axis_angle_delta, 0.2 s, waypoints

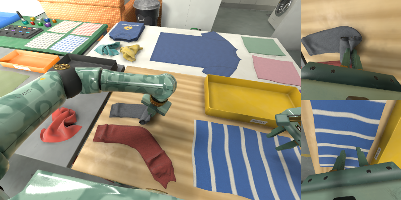R 353 -375 982, 0 0 -100, 95 31 0, 33. L 445 63 896, 8 20 -98, -33 -92 -22, 8. Base. Head 10 52. Camera 127 13 1406, 61 11 -79, 17 -99 0

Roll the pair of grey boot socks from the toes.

right position: 0.1 0.0 -0.1; rotation: -0.50 -0.02 0.87 0.5
left position: -0.2 1.0 0.5; rotation: -0.92 0.24 0.31 6.4; gripper: 0.8
base: -0.1 0.0 0.0
